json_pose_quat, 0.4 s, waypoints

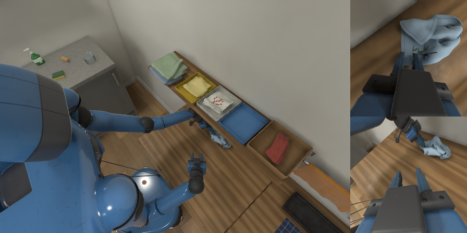R 452 -151 166, 58 59 -56, 71 -70 0, 40. L 711 -26 20, 39 -44 -81, -75 -66 0, 26. Base. Camera 205 -392 1138, 28 47 -84, 78 -62 -9
{"right": {"position": [0.452, -0.151, 0.166], "rotation": [0.181, -0.816, -0.340, -0.431], "gripper": 0.040}, "left": {"position": [0.711, -0.026, 0.020], "rotation": [0.129, 0.866, -0.391, 0.284], "gripper": 0.026}, "base": [0.000, 0.000, 0.000]}

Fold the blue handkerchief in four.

{"right": {"position": [0.453, -0.152, 0.166]}, "left": {"position": [0.711, -0.025, 0.016], "rotation": [0.128, 0.867, -0.391, 0.281], "gripper": 0.021}}
